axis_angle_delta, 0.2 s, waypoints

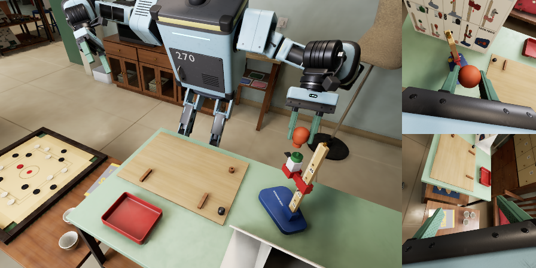R 427 -243 305, 37 66 -66, 73 24 64, 110. L 479 488 284, 51 7 -86, 9 -100 -3, 39. Base. Camera 988 424 638, -71 -31 -63, -43 90 4

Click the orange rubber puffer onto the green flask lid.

right position: 0.0 0.0 0.0; rotation: 0.94 0.23 -0.25 0.1
left position: -0.2 1.0 -0.6; rotation: 0.42 0.46 0.78 1.0; gripper: 0.0
base: 0.0 0.0 0.0
